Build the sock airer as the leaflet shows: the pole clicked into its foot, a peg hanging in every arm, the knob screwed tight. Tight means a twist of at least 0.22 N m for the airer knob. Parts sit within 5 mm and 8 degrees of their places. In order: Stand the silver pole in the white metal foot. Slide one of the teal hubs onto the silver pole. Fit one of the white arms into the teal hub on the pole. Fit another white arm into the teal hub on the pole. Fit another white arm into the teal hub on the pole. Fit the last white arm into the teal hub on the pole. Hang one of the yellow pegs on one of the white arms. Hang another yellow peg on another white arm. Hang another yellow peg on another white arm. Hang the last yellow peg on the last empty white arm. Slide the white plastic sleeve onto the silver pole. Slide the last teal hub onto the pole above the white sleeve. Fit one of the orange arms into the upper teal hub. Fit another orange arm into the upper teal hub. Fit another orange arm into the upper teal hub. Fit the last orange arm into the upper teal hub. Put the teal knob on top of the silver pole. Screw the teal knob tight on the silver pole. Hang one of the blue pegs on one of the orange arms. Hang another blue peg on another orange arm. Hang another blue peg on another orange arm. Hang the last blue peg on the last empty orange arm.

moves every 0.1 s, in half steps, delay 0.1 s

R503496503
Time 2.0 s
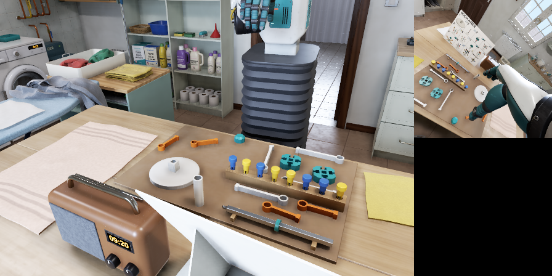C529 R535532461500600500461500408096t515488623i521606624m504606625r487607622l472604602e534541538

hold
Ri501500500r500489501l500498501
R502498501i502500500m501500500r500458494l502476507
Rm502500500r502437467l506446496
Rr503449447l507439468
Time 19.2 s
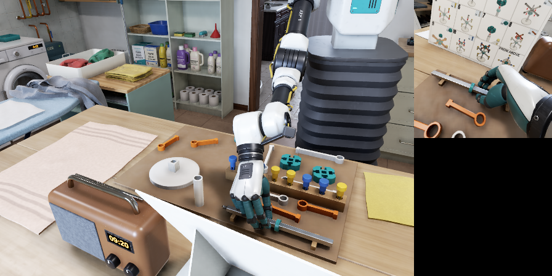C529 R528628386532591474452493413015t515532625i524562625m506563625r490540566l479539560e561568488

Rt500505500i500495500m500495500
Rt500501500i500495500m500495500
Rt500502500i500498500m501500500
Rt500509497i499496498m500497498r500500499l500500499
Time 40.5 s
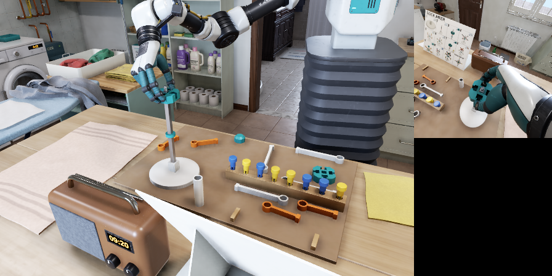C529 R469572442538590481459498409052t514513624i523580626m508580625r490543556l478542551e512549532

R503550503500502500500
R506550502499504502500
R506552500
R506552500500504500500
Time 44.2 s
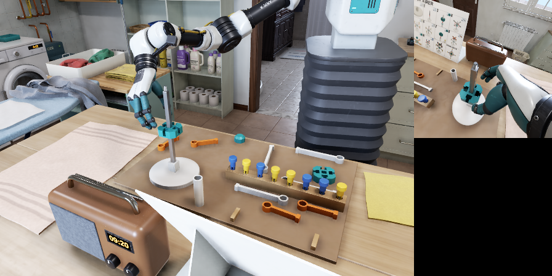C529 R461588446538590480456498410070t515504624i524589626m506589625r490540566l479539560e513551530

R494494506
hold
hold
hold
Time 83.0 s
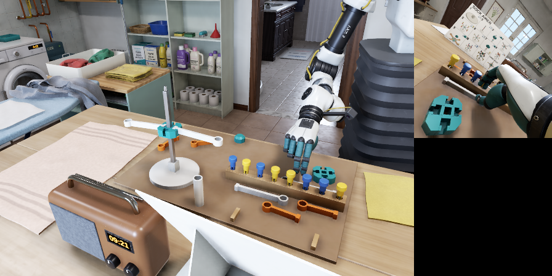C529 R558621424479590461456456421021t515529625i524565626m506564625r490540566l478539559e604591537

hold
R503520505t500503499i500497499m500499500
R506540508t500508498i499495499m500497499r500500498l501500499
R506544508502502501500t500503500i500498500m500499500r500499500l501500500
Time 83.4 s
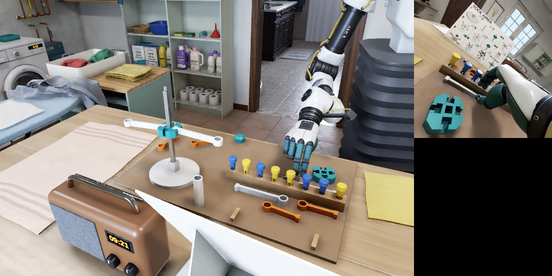C529 R558625425479590462456456421017t515531624i524563625m506563625r490540566l479539559e606591537

R503530503t500505499i500498499m500498499r500500499l500500499
R502514501t500496501i500501500m500501501r500500501l500500501
Rt500497501m500500501
R502502501500500500500
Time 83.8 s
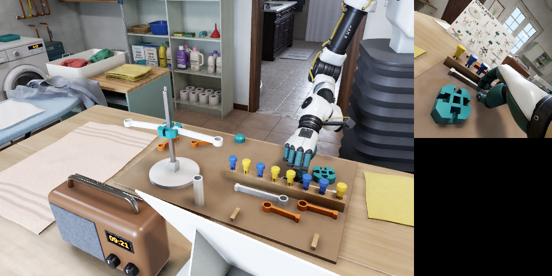C529 R558629425478590462456456422016t515532624i523562625m506563625r490540566l479539559e607592537

hold
hold
R500504500
R499502502m500501501
R498502508
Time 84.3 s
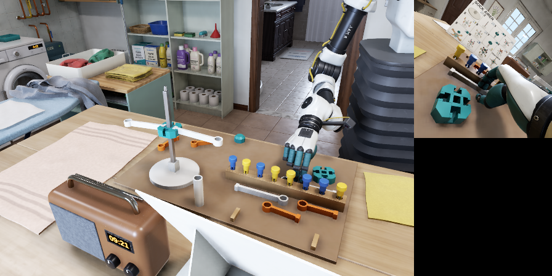C529 R558629426478590461456456422017t515530625i523562625m506563625r490540566l479539560e607592537

R497502511
R497502516
R496502520m500498500
R494502521m500497499
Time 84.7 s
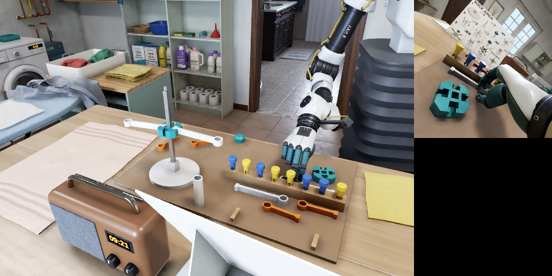C529 R557629428478590461456456422019t515530625i523562625m506566626r490540566l479539560e605590541

R494500521m500496499
R496502520
R497502518m500496499
R497502516
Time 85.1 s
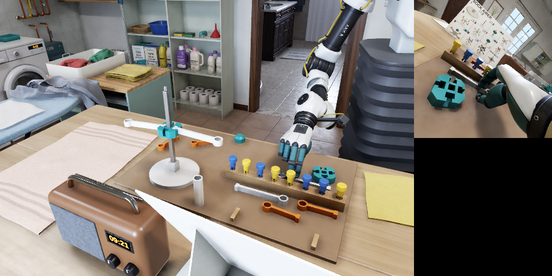C529 R556629432478590461456456422018t515530625i523562625m507565626r490540566l479539560e603588545

R497502511
Rm499496499
hold
Rm499496499
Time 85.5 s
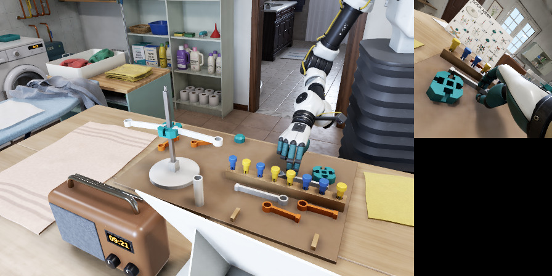C529 R556629434478590461456456422017t515530625i523562625m506563625r490540566l479539560e602588546

R502502501
Rm500497499
hold
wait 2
Rm500499500
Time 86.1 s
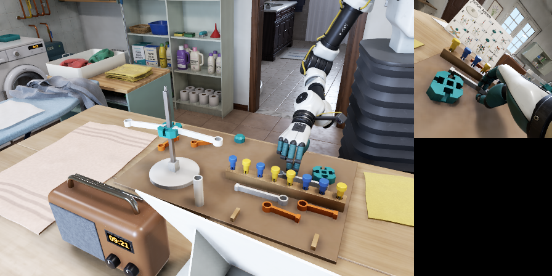C529 R556629434478590461456456422016t515530625i523562625m506561625r490540566l479539560e602588546

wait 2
R502480501t500498499i500502500m500502500
R502462499502500499500m500503500
R506454487512500493500t500499500
R511462478525502487500
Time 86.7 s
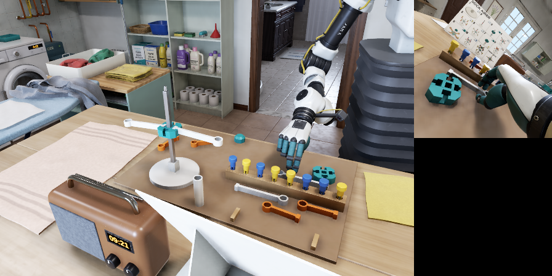C529 R556624434479590463456457421020t515529624i523564625m506563625r490540566l479539560e600587546

R519474466535500481500m500501501
R523484459540500479500
R520490460535500481500
R516492469526500485500
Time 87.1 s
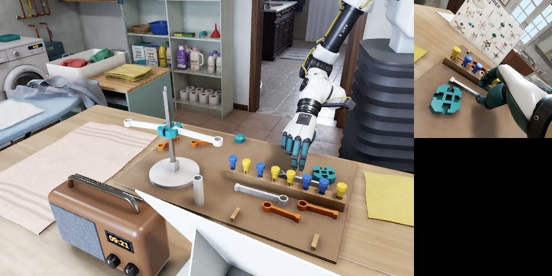C529 R560620428492599485451483414021t515529624i523564625m506565626r490540566l479539560e599590529

R508494486515500492500
hold
R502496501
hold
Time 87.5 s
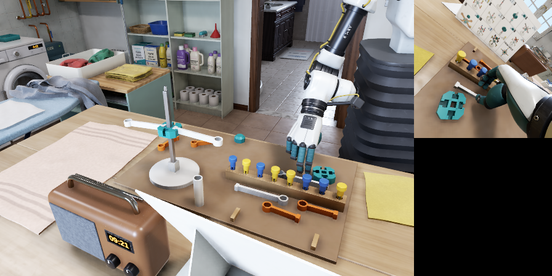C529 R561620426497600494451493413021t515529625i523564625m506565626r490540566l479539560e600591524

hold
R504514499
R506532500498500501500
R506542500
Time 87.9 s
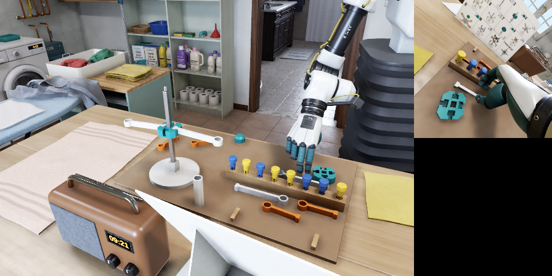C529 R561622426496600494451493413021t515529625i523564625m506565626r490540566l479539560e601591524

R504540499
R502532499
R502524499
R502512499
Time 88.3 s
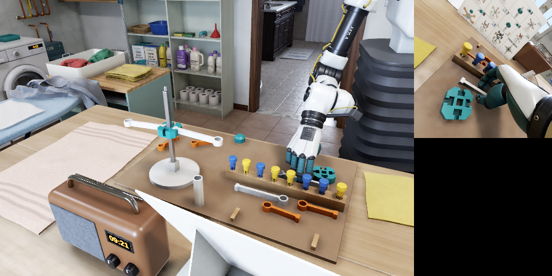C529 R562630426496600493451492413021t515529625i523564625m506565626r490540566l479539560e604592524

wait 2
Rt500499500
hold
Rt500505500i500496500m500494500
Rt500504500
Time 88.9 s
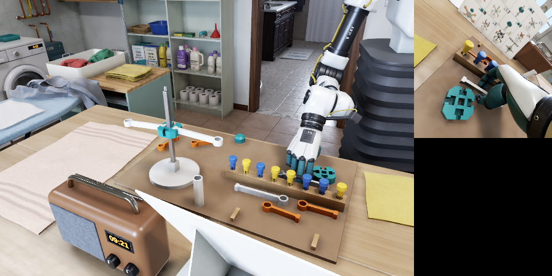C529 R562630425496600493451492413021t515529624i523564625m506565626r490540566l479539560e604592524

Rt500505500m500494499
Rt500506500i500496501m500494500
Rm500495500
Rt500506500i500495500m500495500
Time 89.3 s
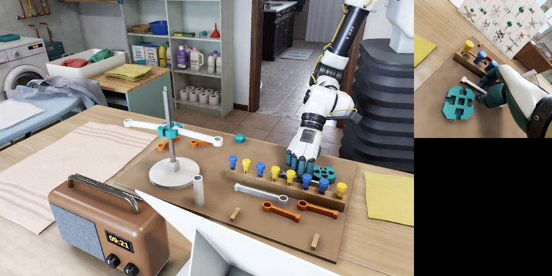C529 R562630426496600493451492413011t515532625i523560626m506557626r490540566l479539560e604592524

Rt500507499i500493499m500495499
Ri500493499m500499499
Rt501506498i500499499m500498499
Rt501512497i499498499m500496498r500500498l500500499
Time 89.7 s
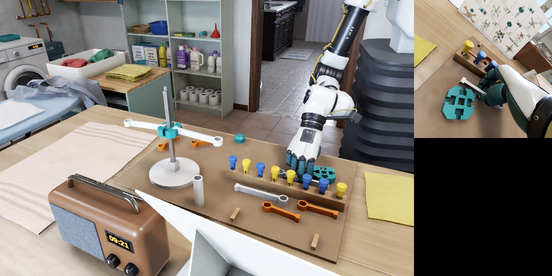C529 R562630426496600493451492413005t515534625i524554626m506554625r490540566l479539560e604592524

Rt502518494i498495497m499493496r500500497l500500497
Rt502519494i498493497m499492496
Ri499492497m499491496r500500497l501500497
R501500498r500500497l501501498
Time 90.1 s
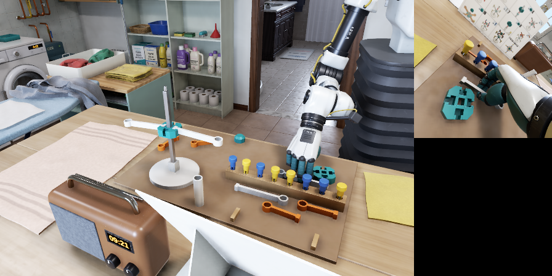C529 R562630426496600493451492413003t515536625i523554625m506554625r490540563l479540557e604592524

R499484498l501501498
R497462497r500500497l500500498
R489440501499506502500
R479430508501512504500t501517494r500501497l500500498
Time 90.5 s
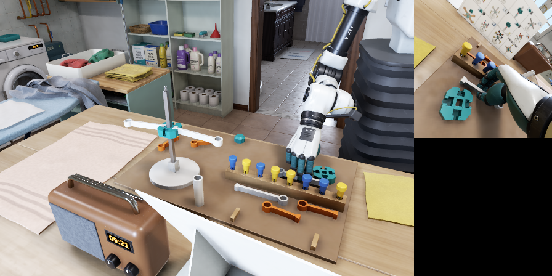C529 R561626425496600493451492413003t515536625i524554625m506554626r490540560l479540554e602591524

R453424517502524507500
R425424525504536507500
R407426532503546509500r499501498l500501498
R397428536505552512500
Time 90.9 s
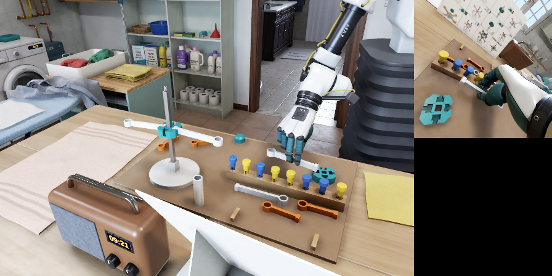C529 R549611430491599496435491425003t515536625i524554625m506554626r490541558l479540553e590586524

R394426541506558514500
R394426545506562514500r500502499
R397430542505566516500
R397438537507566517500
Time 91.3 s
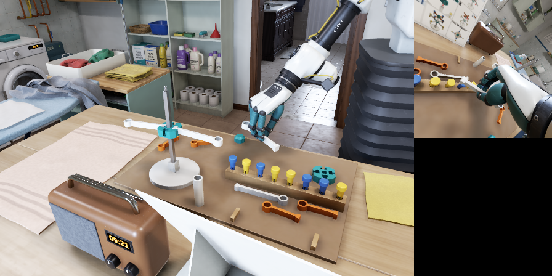C529 R527597439482598505411486457003t515536625i524554625m506554626r490542556l478541551e579579519

R394444539508566515500
R391446542508564515500
R386450545506560514500
R384454544506556514500
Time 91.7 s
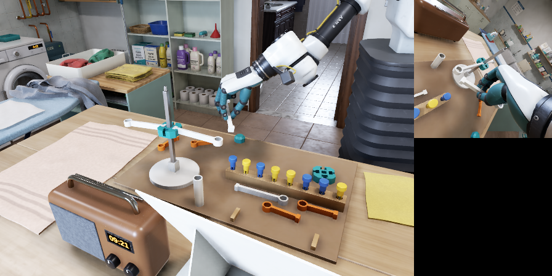C529 R504586448477596519403477500003t515536625i524554625m506554626r490543556l478541551e573571505

R389464541505548512500
R402476535503538509500
R429498527504526507500
R457518518503516505500
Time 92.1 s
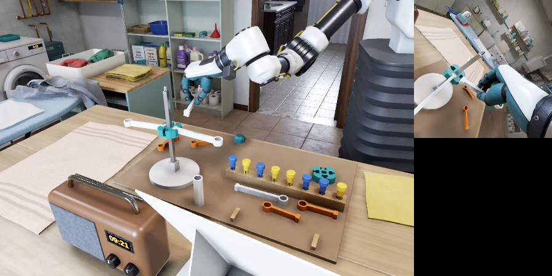C529 R482580456479594528409470530003t515536625i524554625m506554626r490543556l478541551e568560492

R483530509
R496530505501502502500
R503518503
R504506501
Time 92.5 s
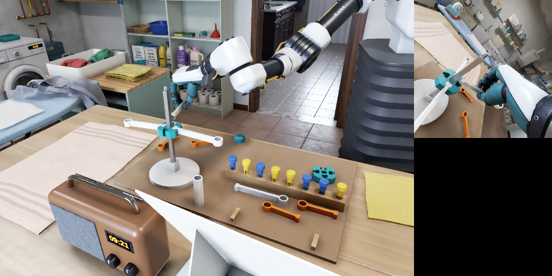C529 R478586458479593531411468534003t515536625i524554625m506554626r490543556l478541551e569560490

hold
hold
hold
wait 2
R507494504
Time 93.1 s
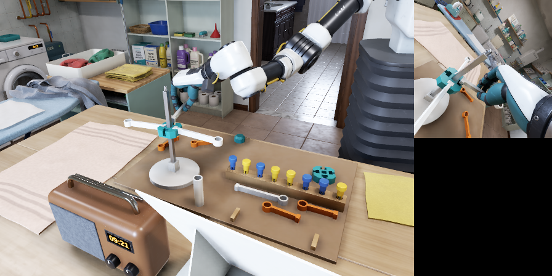C529 R478586458478593531411468534003t515536625i524554625m506554626r490543556l478541551e569560490

hold
hold
hold
R499496504499502496500
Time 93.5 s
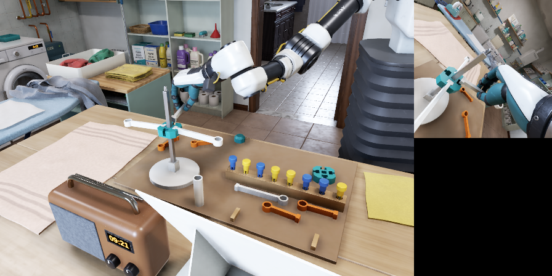C529 R478586458478593531411468534003t515536625i524554625m506554626r490543556l478541551e569560490

R494498506500502492500
R496500505500502492500
R501502504
R502502501
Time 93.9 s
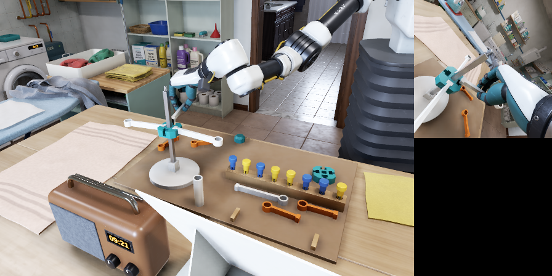C529 R477587459483594531410473535003t515536625i524554625m506554626r490543556l478541551e568558488

R502500499
R502498499498500501500
R504500501495500503500
R505502506488500507500
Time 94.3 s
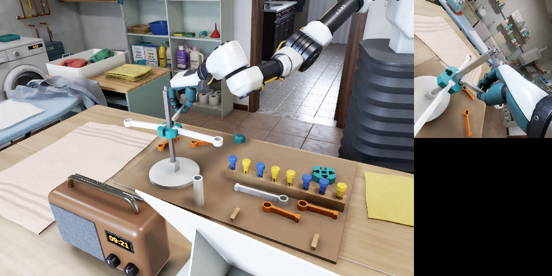C529 R477588458483594530411472535003t515536625i524554625m506554626r490543556l478541551e569558488

R507506511480500511500
R509508511476500511500
R510508509478500510500
R509504505486500506500
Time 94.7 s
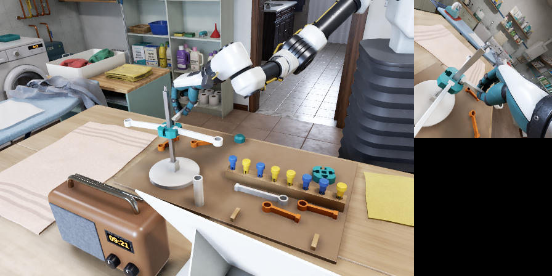C529 R478590459475596516413471539003t515536625i524554625m506554625r490543556l478541551e568564499

R508500500492500498500
R502498501492500485500i497492496l500501500
R497498503489500476500
R494498505486500471500
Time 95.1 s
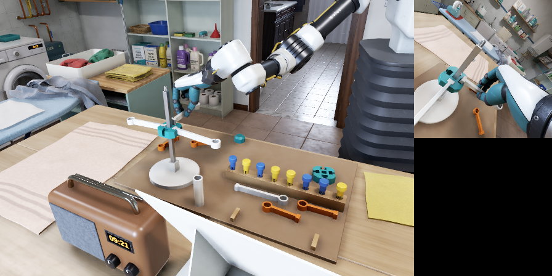C529 R478591459483598509411481541003t515536625i523554625m506553625r490543556l478542551e566562501

R494498505486500471500
R496498505489500480500
R501502504
hold
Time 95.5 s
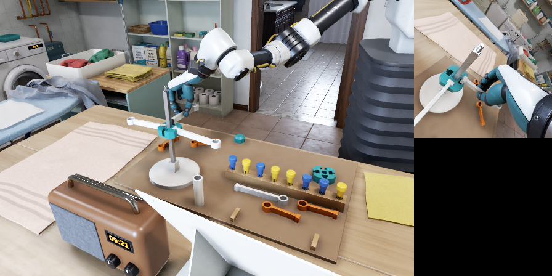C529 R477592459498600501409497542003t515536625i523554624m506554626r490543556l478542551e563557501

Ri499493498m500491495
hold
hold
R503490503
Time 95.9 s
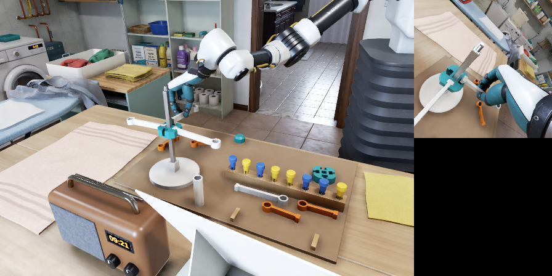C529 R477592459497600501409497542003t515536625i523554625m507554626r490543556l478542551e563558501

R504482501
R504484501
hold
hold
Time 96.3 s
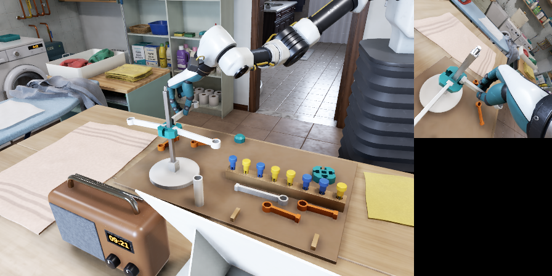C529 R477590459498600502409497542003t515536625i523554625m507553625r490543556l478542551e563557501

R504490499510500503500
R506486495517502505500
R507484490521502506500
R507486490523504507500
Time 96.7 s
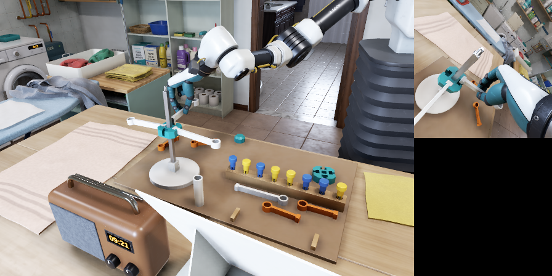C529 R477589459495599511410491542003t515536625i523554625m507553625r490543556l478542551e565557494

R507486492523504507500
R506486494523504507500
R506486495523502507500
R506490495521502506500
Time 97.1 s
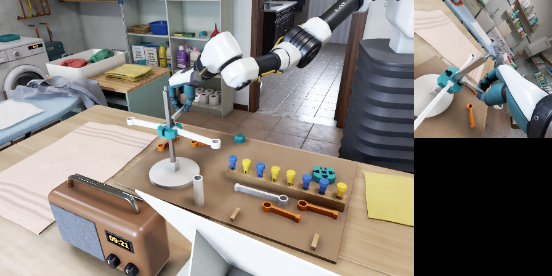C529 R478587457491596527411480542003t515536625i523554625m507553625r490543556l478542551e568553484

R504496499513502504500
R506502502
R503502503
R501500502
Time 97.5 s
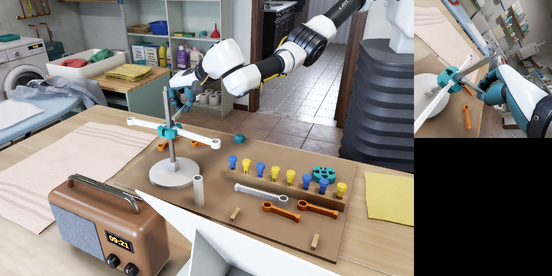C529 R478587457490594533412476541003t515536625i523554625m507553625r490543556l478542551e569552481

R501498502498500501500
R503500503494500505500
R506504506489500509500
R506508508482500511500
